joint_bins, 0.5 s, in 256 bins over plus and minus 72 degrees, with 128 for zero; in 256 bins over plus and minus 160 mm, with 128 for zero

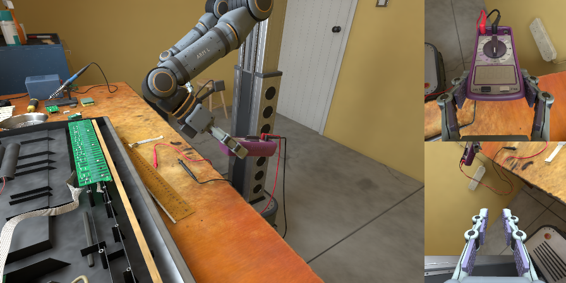R joints -26 1 81 72 -75 -67, 224 -10 873, 4 92 -40, 55 -35 -76, 24. L joints 17 15 47 -15 -104 -16, 313 438 876, -65 37 -66, 25 93 27, 75. Torso joints 930. Camera 634 858 1178, -46 -75 -48, -86 51 2

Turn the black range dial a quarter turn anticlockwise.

129 127 127 127 128 128 59 127 115 122 130 120 174 158 128
